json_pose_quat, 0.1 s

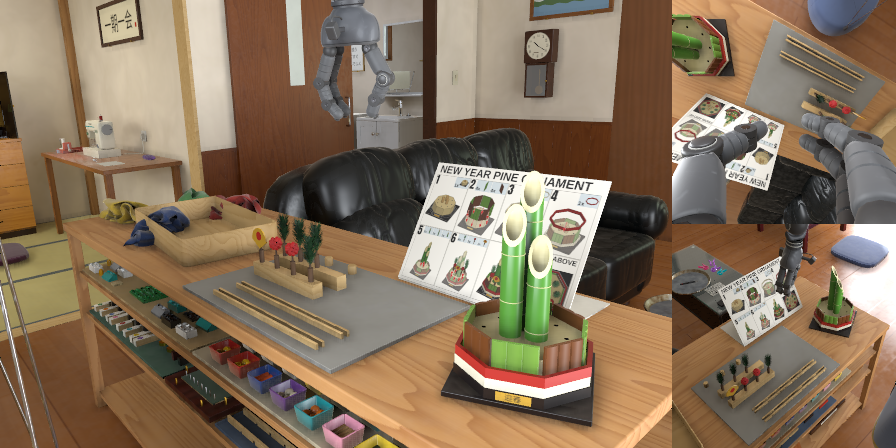R 740 -217 422, 11 4 -99, -31 95 0, 43, tips 0 -33 177, 15 32 178, -15 32 178. Camera -20 -967 476, 66 71 -25, 73 -69 -4
{"arm": {"position": [0.740, -0.217, 0.422], "rotation": [0.056, -0.156, 0.986, 0.009], "gripper": 0.043, "thumb": [0.000, -0.033, 0.177], "index": [0.015, 0.032, 0.178], "middle": [-0.015, 0.032, 0.178]}}

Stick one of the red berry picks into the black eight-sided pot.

{"arm": {"position": [0.736, -0.151, 0.433], "rotation": [0.065, -0.222, 0.973, 0.018]}}
